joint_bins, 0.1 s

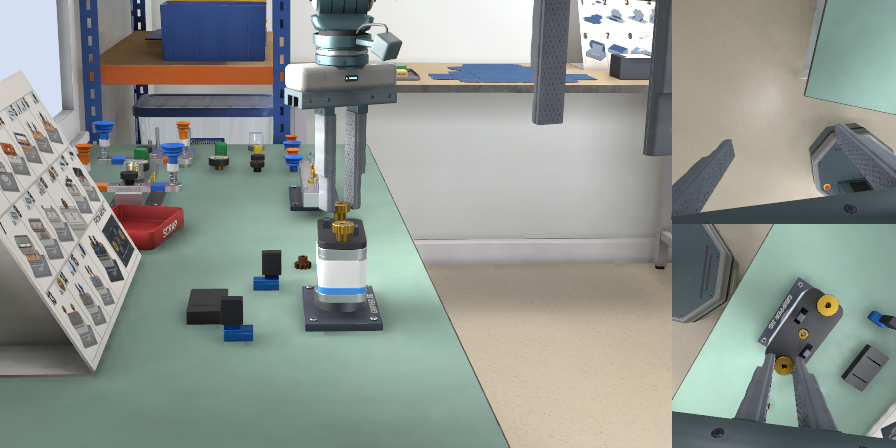R joints 95 29 -101 100 -87 81 155, 606 -119 129, 0 0 -100, 100 9 0, 24. L joints 89 52 -64 90 89 -115 37, 622 403 307, 0 0 -100, 0 -100 0, 128. Torso joints 679. Base. Camera 1125 1062 439, -39 -89 -26, -92 40 1

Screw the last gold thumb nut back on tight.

128 128 128 128 128 128 128 77 128 128 128 128 128 128 128 255 128 128 128 128
